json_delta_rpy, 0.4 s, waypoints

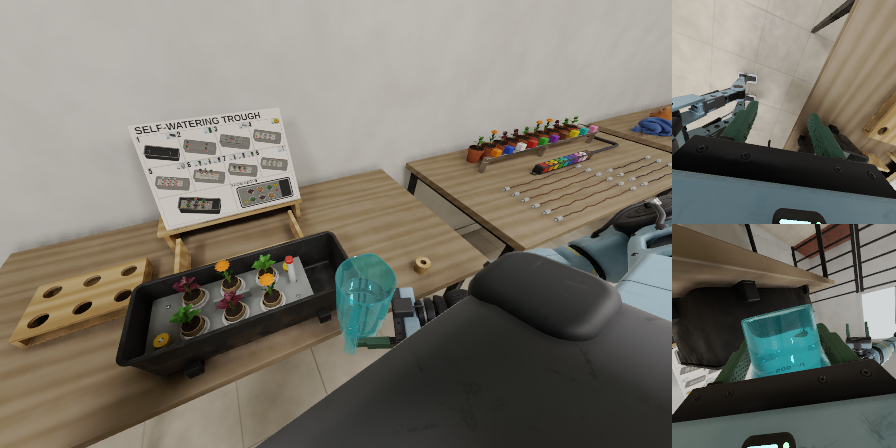R 321 -217 921, 56 79 -24, -81 58 4, 85. L 326 342 1063, 0 0 -100, 100 -2 0, 69. Base. Head -32 41. Camera 129 -44 1413, 64 -39 -66, -52 -85 0

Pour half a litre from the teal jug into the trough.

{"right": {"position": {"x": 2.9, "y": 41.5, "z": 6.0}, "rotation": {"roll": 2.6, "pitch": 2.1, "yaw": 10.2}, "grip": 0.68}, "left": {"position": {"x": -0.7, "y": -0.3, "z": -0.1}}, "base": {"forward": 0.3, "left": 0.3, "turn_left": 0.0}}
